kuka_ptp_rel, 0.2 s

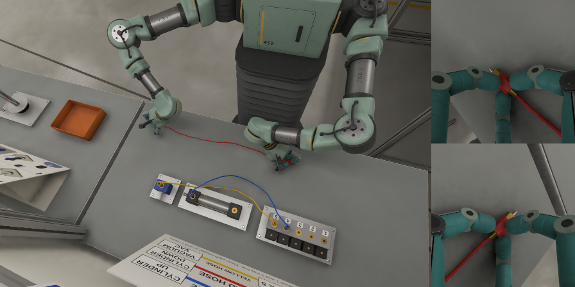R joints 92 58 -130 113 -158 107 3, 393 -482 9, -1 -61 -79, -88 -38 30, 14, tips 0 -18 132, 11 6 133, -13 8 132. L joints 82 11 -114 102 127 -132 -66, 405 146 9, 2 61 -79, 86 -41 -30, 13, tips 0 16 132, 11 -6 132, -13 -8 132. Torso joints 404. Base. Camera 762 56 883, -36 -23 -90, -33 94 -11

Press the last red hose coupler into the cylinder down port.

R: PTP_REL {A1 1.50, A2 0.41, A3 -0.30, A4 1.14, A5 0.13, A6 1.10, A7 -0.67}
R: GRIP(0.0)
R: SET_thumb({thumb_x 0.0, thumb_y 4.2, thumb_z -2.2})
R: SET_index({index_x -4.4, index_y -1.5, index_z -3.7})
R: SET_middle({middle_x 5.2, middle_y -3.0, middle_z -2.8})
L: PTP_REL {A1 1.25, A2 -0.04, A3 -0.09, A4 0.78, A5 1.12, A6 0.09, A7 0.29}
L: GRIP(0.0)
L: SET_middle({middle_x 1.8, middle_y 1.1, middle_z -0.1})
